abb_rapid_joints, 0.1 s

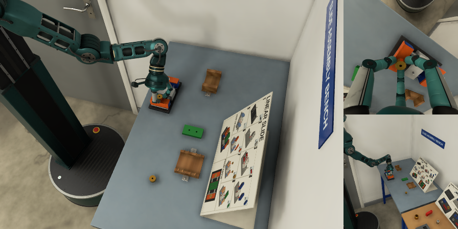R joints -37 36 53 -37 -104 -72, 489 225 74, 0 0 -100, -24 97 0, 24, tips 0 -20 152, 17 10 152, -18 10 152. Torso joints 844. Base. Camera 972 -387 1128, -31 44 -84, 87 49 -6
MoveAbsJ [-36.7,36.0,53.5,-37.4,-104.1,-71.9], vmax, fine, tool0;
g_MoveTo 23.8;
Set_thumb [0.0,-20.4,151.7];
Set_index [17.2,9.9,151.8];
Set_middle [-17.7,10.2,151.7];
Set_torso [843.8];
Set_base [0.0,0.0,0.0];

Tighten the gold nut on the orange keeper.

MoveAbsJ [-37.4,28.2,67.4,-39.8,-90.9,-97.9], vmax, fine, tool0;
g_MoveTo 27.1;
Set_thumb [0.0,-21.9,151.7];
Set_index [18.7,10.9,151.3];
Set_middle [-19.0,10.8,151.6];
Set_base [-0.1,0.0,0.0];
